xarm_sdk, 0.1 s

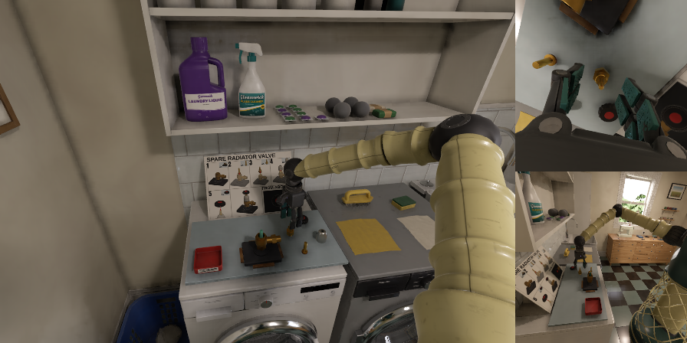R 724 -573 103, 0 0 -100, 99 -12 0, 62. Camera 127 -49 760, 75 -46 -48, -52 -85 0
arm.set_servo_cartesian([724.0, -573.2, 102.7, 179.8, -0.2, 82.9])
arm.set_gripper_position(471)

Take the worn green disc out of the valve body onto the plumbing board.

arm.set_servo_cartesian([722.3, -556.1, 135.5, 179.7, -5.0, 71.1])
arm.set_gripper_position(482)
